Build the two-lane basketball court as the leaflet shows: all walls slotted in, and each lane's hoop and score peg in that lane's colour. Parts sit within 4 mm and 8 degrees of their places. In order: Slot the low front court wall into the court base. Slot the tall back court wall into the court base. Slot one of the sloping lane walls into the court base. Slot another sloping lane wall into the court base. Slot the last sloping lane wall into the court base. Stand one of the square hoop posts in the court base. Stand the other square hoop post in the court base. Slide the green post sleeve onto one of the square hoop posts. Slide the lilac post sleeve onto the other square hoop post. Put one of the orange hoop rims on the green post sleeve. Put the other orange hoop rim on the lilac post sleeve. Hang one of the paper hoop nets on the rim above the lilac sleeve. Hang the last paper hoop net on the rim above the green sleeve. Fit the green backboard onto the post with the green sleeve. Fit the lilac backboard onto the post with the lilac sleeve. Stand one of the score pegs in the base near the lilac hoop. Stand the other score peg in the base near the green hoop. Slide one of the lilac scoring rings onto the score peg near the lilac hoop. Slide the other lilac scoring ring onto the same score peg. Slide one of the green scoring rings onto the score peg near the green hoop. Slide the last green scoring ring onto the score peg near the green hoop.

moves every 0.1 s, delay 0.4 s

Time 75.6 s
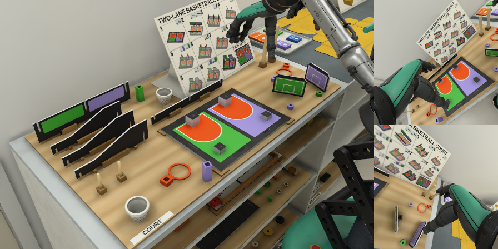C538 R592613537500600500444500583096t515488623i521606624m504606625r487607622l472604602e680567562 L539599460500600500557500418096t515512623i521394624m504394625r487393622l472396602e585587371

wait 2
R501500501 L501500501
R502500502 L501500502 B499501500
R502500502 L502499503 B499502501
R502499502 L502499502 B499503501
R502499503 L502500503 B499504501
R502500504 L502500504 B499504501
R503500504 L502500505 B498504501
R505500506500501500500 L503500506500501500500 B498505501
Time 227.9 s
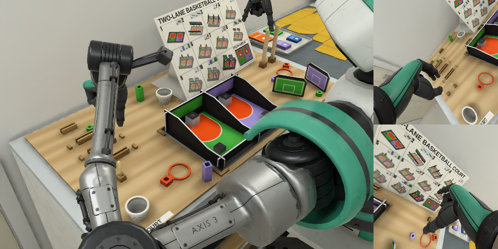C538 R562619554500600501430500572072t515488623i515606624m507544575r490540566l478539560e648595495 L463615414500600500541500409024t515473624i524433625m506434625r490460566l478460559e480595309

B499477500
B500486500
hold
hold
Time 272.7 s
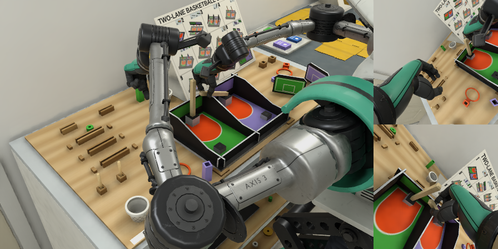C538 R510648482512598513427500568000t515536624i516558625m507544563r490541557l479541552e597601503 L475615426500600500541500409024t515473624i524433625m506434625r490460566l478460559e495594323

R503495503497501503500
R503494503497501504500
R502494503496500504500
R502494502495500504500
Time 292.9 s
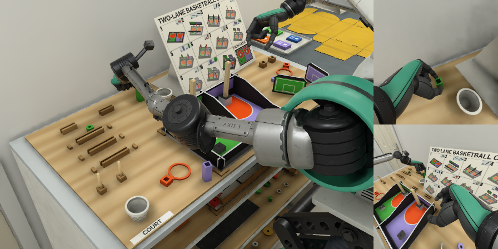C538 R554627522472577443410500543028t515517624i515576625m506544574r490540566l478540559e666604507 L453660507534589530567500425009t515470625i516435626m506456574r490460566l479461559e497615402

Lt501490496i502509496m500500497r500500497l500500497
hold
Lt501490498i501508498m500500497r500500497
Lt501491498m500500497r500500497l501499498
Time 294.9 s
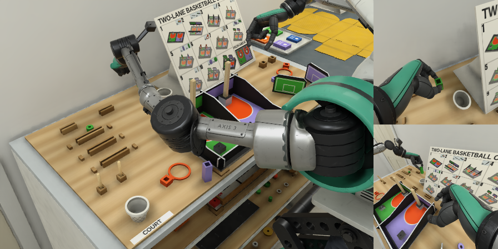C538 R554627522472577443410500543028t515517624i515576625m506544574r490540566l478540559e666605507 L456641503533589531567500426007t515468624i515438626m506455563r490458556l478458551e491611393

L523477482
L525481481499500499500
L527484480e494496478
L529486479500500499500e495496477
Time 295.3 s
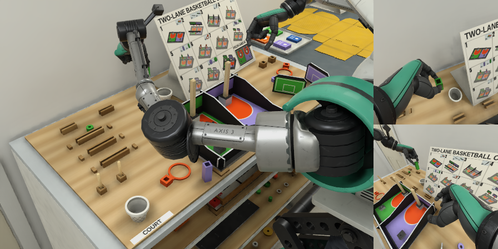C538 R554627522472577443410500543028t515517624i515576625m506544574r490540566l478540559e666605507 L463628497533589531568501427007t515468624i515438626m506455563r490458556l478458551e487608385

L529486479
L529485479500499500500
L529487479
L528488480
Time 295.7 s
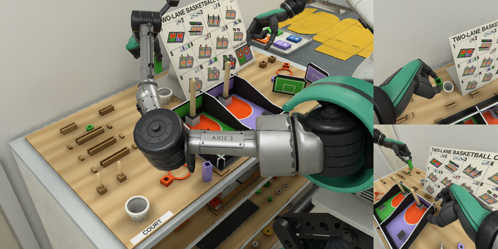C538 R554627522472577443410500543028t515517624i515576625m506544574r490540566l478540559e666605507 L475621489533589531569500427007t515468624i515438626m506455563r490458556l478458551e485607375

L526491482
L522496484
L518500487
L514503490499500499500
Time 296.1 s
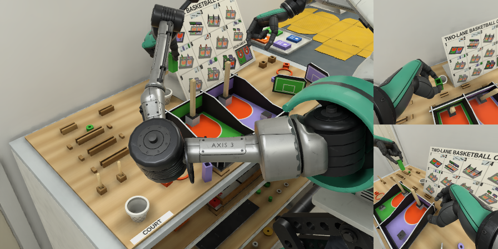C538 R554627522472577443410500543028t515517624i515576625m506544574r490540566l478540559e666605507 L488614479532589532570501428007t515468624i515438626m506455563r490458556l478458551e484606367

L512505492
L509505494
L506503496
L504501497
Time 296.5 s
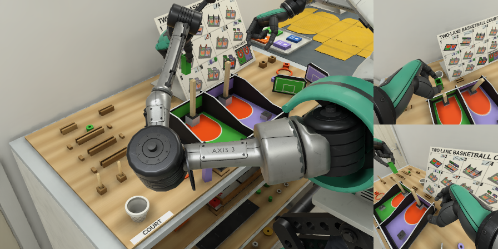C538 R554627522472577443410500543028t515517624i515576625m506544574r490540566l478540559e666605507 L496615473532589532570500428007t515468624i515438626m506455563r490458556l478458551e484606363

hold
hold
hold
hold
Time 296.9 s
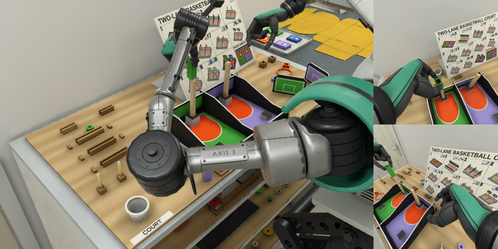C538 R554627522472577443410500543028t515517624i515576625m506544574r490540566l478540559e666605507 L498616472532589531570500428007t515468624i515438626m506455563r490458556l478458551e484607361

L500500500
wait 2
L501501500501499500500t502492498i501509497r500499500
L501502501501498499500
L501503500500498499500
L501502500500498499500e500497498
Le500497498
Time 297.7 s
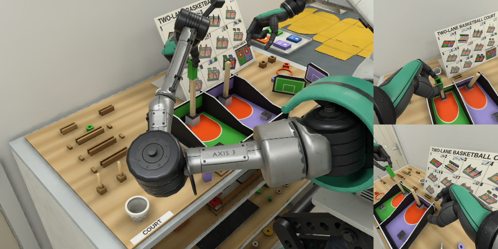C538 R554627522472577443410500543028t515517624i515576625m506544574r490540566l478540559e666605507 L498616472532589532570500429007t515468624i515438626m506455563r490458556l478458551e484607361

L500500500
hold
hold
hold
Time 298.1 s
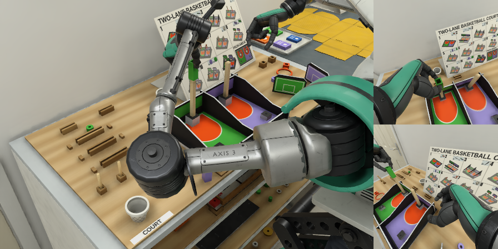C538 R554627522472577443410500543028t515517624i515576625m506544574r490540566l478540559e666604507 L499617472533588533572500430007t516469624i515438625m506455563r490457556l478458551e484606361

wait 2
L500500499500501501500
L500500499500503501500
L500501500
L500502500500502500500
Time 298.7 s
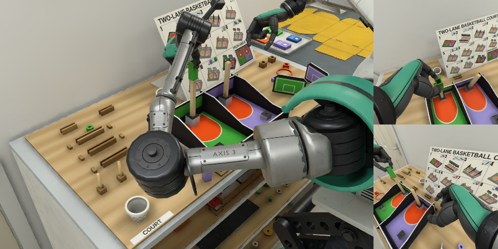C538 R554627522472577443410500543028t515517624i515576625m506544574r490540566l478540559e666604507 L499618472533589533572499430007t516469624i515438625m506455563r490457556l478458551e484606361

L500503500
L500503500t499492498
L500503500
L500502500
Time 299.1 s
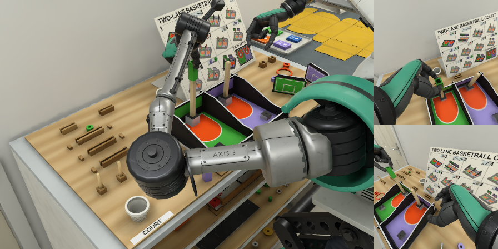C538 R554627522472577443410500543028t515517624i515576625m506544574r490540566l478540559e666604507 L499618472533589532569500428007t516469624i515438625m506455563r490457556l478458551e484607360

L500502499
hold
hold
L500500500t501491498
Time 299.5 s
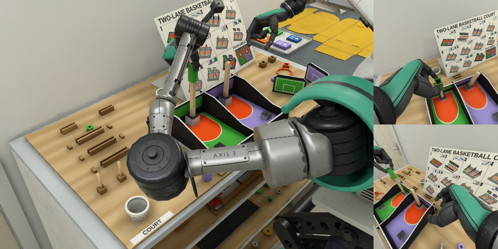C538 R554627522472577443410500543028t515517624i515576625m506544574r490540566l478540559e666604507 L498620472533589532569500428007t515469624i515439625m506455563r490457556l478458551e484607360

hold
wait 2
L500501500
L500503500500499500500
L500506500
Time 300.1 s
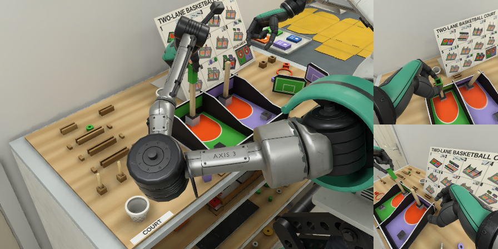C538 R554627522472577443410500543028t515517624i515576625m506544574r490540566l478540559e666604507 L498620472533589532569500428007t515469624i515439625m506455563r490457556l478458551e484607360

L501507500499499500500
L501507500
L500508501500499499500
L500511500
L500513500
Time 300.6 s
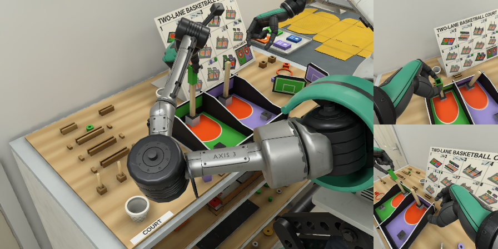C538 R554627522472577443410500543028t515517624i515576625m506544574r490540566l478540559e666604507 L498622472533589532570500428007t515469624i515439625m506455563r490457556l478458551e484608359

L500514500
L500514500
L500515500
L500515500
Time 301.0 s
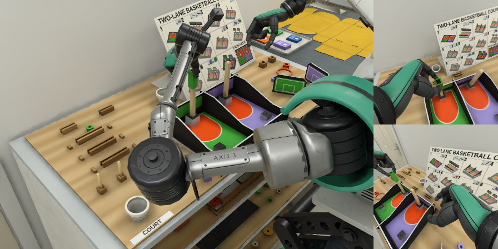C538 R554627522472577443410500543028t515517624i515576625m506544574r490540566l478540559e666604507 L499626472533589532571499429007t515469624i515439625m506455563r490457556l478458551e485610359

L500515500
L500515499t502491498i501508498
L500514499
L500514500
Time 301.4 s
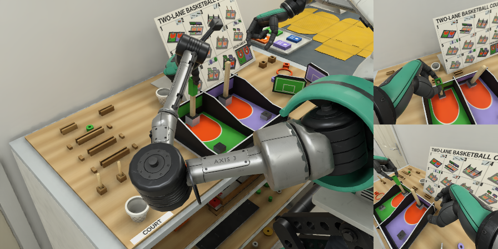C538 R554627522472577443410500543028t515517624i515576625m506544574r490540566l478540559e666604507 L499633472533589532571499429007t515469624i515439625m506455563r490457556l478458551e485612358

L500515500
L500515500
L500514499e500501498
L500513499
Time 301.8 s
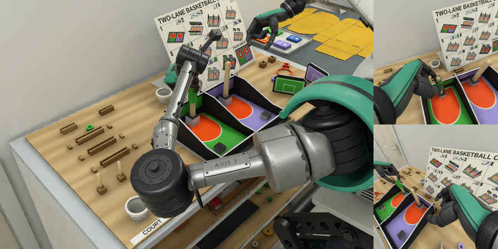C538 R554627522472577443410500543028t515517624i515576625m506544574r490540566l478540559e666604507 L499640472533589532571499429007t516468624i515438626m506455563r490457556l478458551e486614356

L500511500
L500509500
L500507500
L500507500
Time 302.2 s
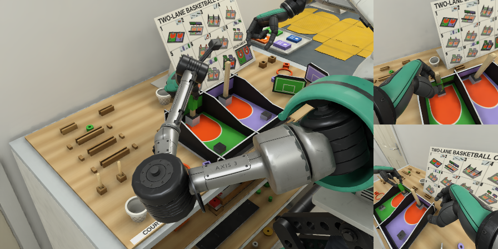C538 R554627522472577443410500543028t515517624i515576625m506544574r490540566l478540559e666605507 L499646472533589532571499429007t516468624i515438626m506455563r490457556l478458551e486616355

L500505500
L500503500
hold
hold
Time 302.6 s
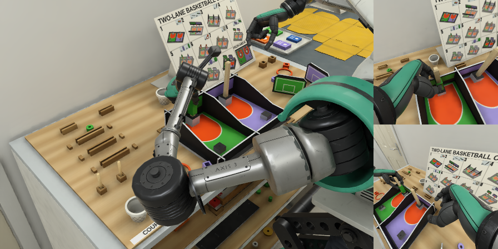C538 R554627522472577443410500543028t515517624i515576625m506544574r490540566l478540559e666605507 L498650472533589532571499429007t516468624i515438626m506455563r490457556l478458551e487617355

hold
hold
hold
Lt500496499i501505499
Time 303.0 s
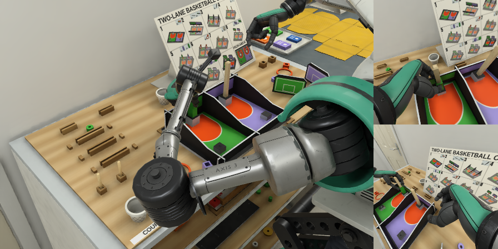C538 R554627522472577443410500543028t515517624i515576625m506544574r490540566l478540559e666605507 L498650472533589532571499429007t516468625i515438626m506455563r490457556l478458551e487617355

Lt500499500i500501500
Lt500501500i500499500
Lt500502500i500498500
Lt500502500i500498500
Lt500503500i499497500
Lt500507500i500493500m500501504r500500503l500501503
Lr500501504
Lm500501508r500503505l501502506
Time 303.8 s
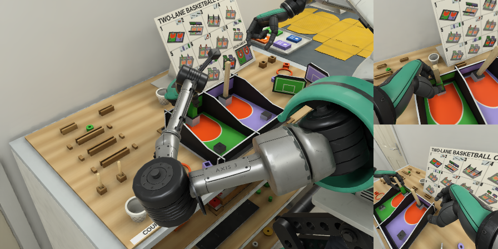C538 R554627522472577443410500543028t515517624i515576625m506544574r490540566l478540559e666605507 L498650472533589532571499429010t515470625i515436626m506455563r490457556l478458551e487617355

Lm500501507r500502505l500501504
Lm500500506r500500504l500500503
Lm500500502r500499503l500500502
Lm500500502r500500502
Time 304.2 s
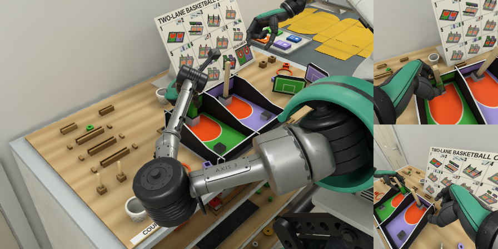C538 R554627522472577443410500543028t515517624i515576625m506544574r490540566l478540559e666605507 L498650472533589532571499429019t515477625i515430626m506456567r490459560l478460554e487617355

Li499498499r500500502
Ll500500501
L500499500r500500501
L500498500
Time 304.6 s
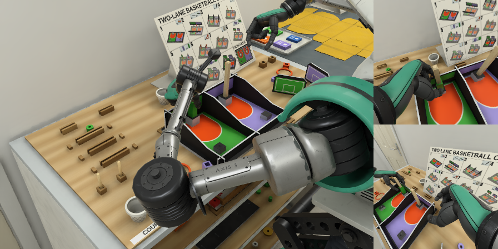C538 R554627522472577443410500543028t515517624i515576625m506544574r490540566l478540559e666605507 L498650472533589532571499429019t515478625i515430626m507457573r490459565l478460558e487617355

Ll501501501
Li500500501
Li500501501
hold
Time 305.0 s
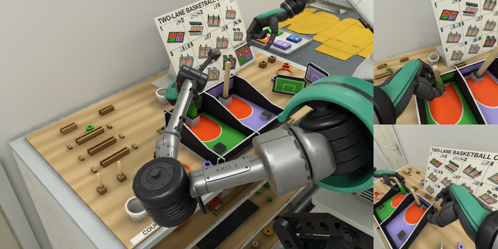C538 R554627522472577443410500543028t515517624i515576625m506544574r490540566l478540559e666605507 L498650472533589532571499429020t515478625i515428625m507457574r490459566l478460559e487617355

L499497498t500503500i500498500
L497491496
L495484494
L493478492
L491475491
L490474490
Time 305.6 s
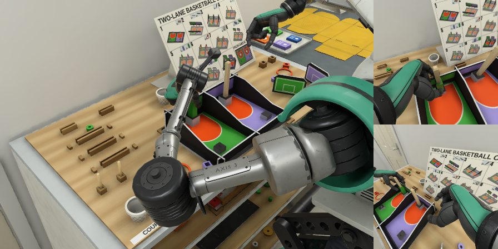C538 R554627522472577443410500543028t515517624i515576625m506544574r490540566l478540559e666605507 L498648472533589532571499429023t515480625i515426626m507457574r490459566l479461560e487616354

L491476489500503500500
L492480487500507500500
L493486485500511500500
L495492483500514500500
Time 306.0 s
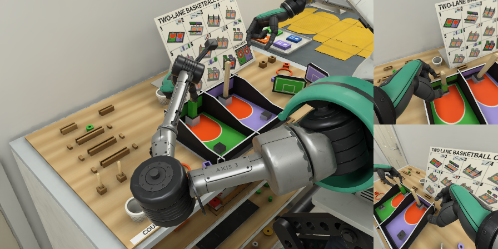C538 R554627522472577443410500543028t515517624i515576625m506544574r490540566l478540559e666605507 L495640468533589532571499429024t515480625i515426626m507457574r490459566l479461560e486612351

L496495483500516500500
L497497483500517500500
L497498484500516500500
L497498484500516500500
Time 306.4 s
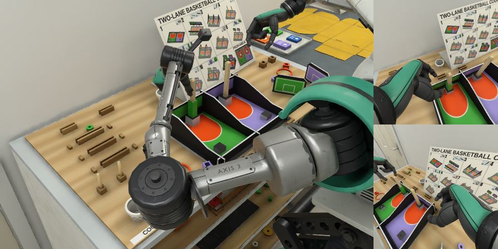C538 R554627522472577443410500543028t515517624i515576625m506544574r490540566l478540559e666605507 L492632462536589528562499421024t515480625i515426626m507457574r490459566l479461560e487609345

L498498484500517500500
L498499484500517500500
L499499485500516500500e501497497
L500500485500516500500
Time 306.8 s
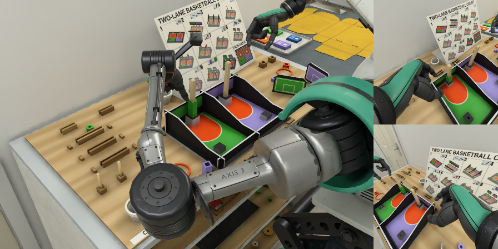C538 R554627522472577443410500543028t515517624i515576625m506544574r490540566l478540559e666605507 L491631455542589518541500409024t515480625i515426626m507457574r490459566l479461560e488607340

L501501486500516500500
L502503486500517500500
L503504487500517500500
L503505488500516500500
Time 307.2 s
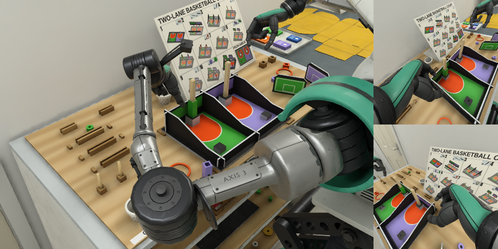C538 R554627522472577443410500543028t515517624i515576625m506544574r490540566l478540559e666604507 L490631447545589507515500401024t515480625i515426626m507457574r490459566l479461560e488606339

L504506488500516500500
L506507488499516500500
L507508489499516500500
L508509490500516500500
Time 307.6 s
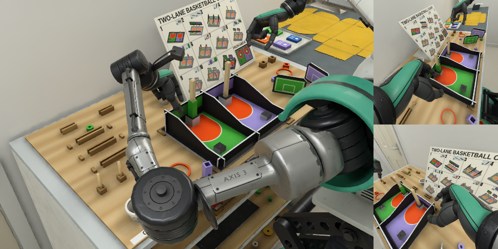C538 R554627522472577443410500543028t515517624i515576625m506544574r490540566l478540559e666604507 L491632441545589496491500400024t515480625i515426626m507457574r490459566l479461560e488608340

L508510490500516500500
L508511489499517500500
L509510489499517500500
L509510490500516500500
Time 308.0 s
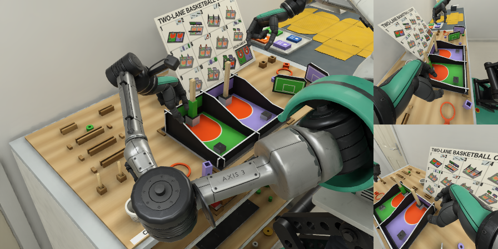C538 R554627522472577443410500543028t515517624i515576625m506544574r490540566l478540559e666604507 L494636436543589485467500406024t515480625i515426626m507457574r490459566l479461560e488610342

L509510490500516500500e498502506
L508511490500516500500
L508510490500516500500
L509510490500516500500
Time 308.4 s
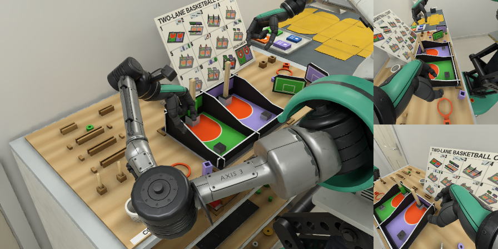C538 R554627522472577443410500543028t515517624i515576625m506544574r490540566l478540559e666604507 L497640431538589476448500415024t515480625i515426626m507457574r490459566l479461560e487613345

L509511490499516500500
L509511489499516500500
L509510489500517500500
L509510490500517500500
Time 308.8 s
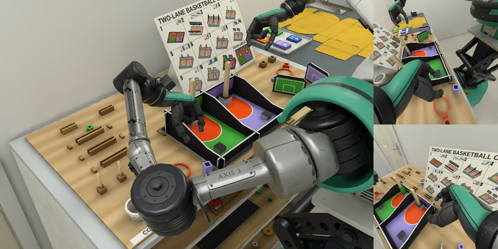C538 R554627522472577443410500544028t515517624i515576625m506544574r490540566l478540559e666605507 L501645427532589468429500430024t515480625i515426626m507457574r490459566l479461560e487614348

L508509491500514500500
L506507493500510500500
L504504495500506500500
L502501498499503500500
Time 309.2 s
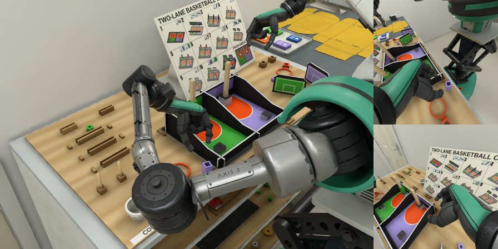C538 R554627522472577443410500543028t515517624i515576625m506544574r490540566l478540559e666605507 L505650421522589460412500452024t515480625i515426626m507457574r490459566l479461560e487617351

hold
hold
hold
hold
